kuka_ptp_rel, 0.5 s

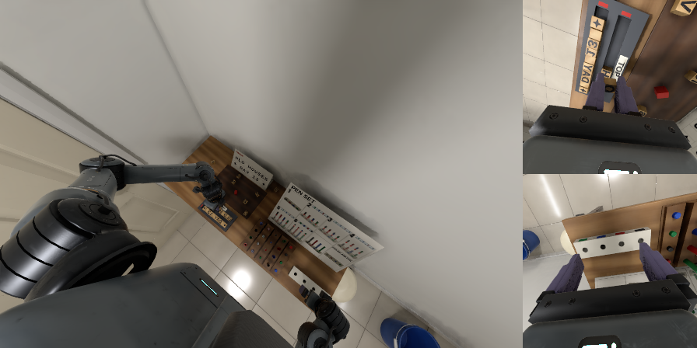R joints -46 -6 2 125 13 -78 -18, 160 -259 139, 0 0 -100, 0 100 0, 94. L joints 3 55 -49 103 -64 -40 29, 208 311 88, -15 -2 -99, 98 13 -15, 21. Torso joints 663. Base. Head 37 69. Camera 205 34 970, 29 22 -93, 60 -80 0

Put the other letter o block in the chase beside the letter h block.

R: PTP_REL {A1 0.02, A2 0.07, A3 -0.12, A4 -0.05, A5 0.06, A6 0.02, A7 0.08}
L: PTP_REL {A1 -0.60, A2 -1.97, A3 -2.87, A4 -7.84, A5 7.18, A6 0.71, A7 -13.29}
L: GRIP(11.9)
